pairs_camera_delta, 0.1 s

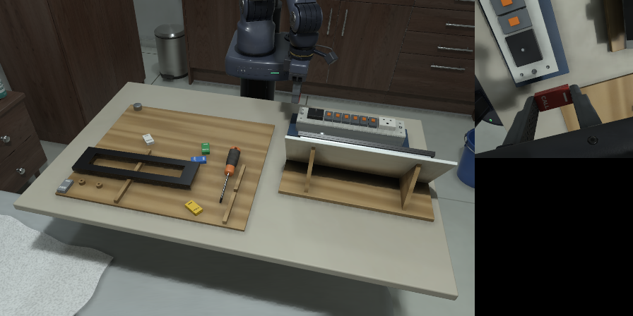R 173 -186 1124, -1 77 64, -24 62 -75, 42. Base. Camera 715, 0 -76 -64

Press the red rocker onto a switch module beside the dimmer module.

position x=+59 y=+0 z=+0 rotation rx=-0.1 ry=+0.5 rz=-0.2 grip=-10 | base forward=+0 left=+0 turn_left=+0.0
